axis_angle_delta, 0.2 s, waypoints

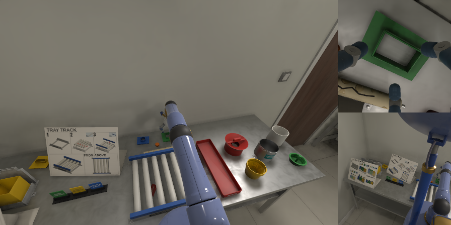R 751 -41 79, 16 0 -99, -3 -100 -1, 76, tips 0 -46 147, 40 23 146, -40 23 146. Base. Camera 25 131 828, 77 -18 -61, -23 -97 0

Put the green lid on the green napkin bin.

position: 0.2 0.0 -0.7; rotation: -0.08 -1.00 -0.04 0.5; gripper: 7.6; thumb: 0.0 0.0 0.0; index: 0.0 -0.1 0.0; middle: 0.0 0.0 0.0
base: 0.0 0.0 0.0
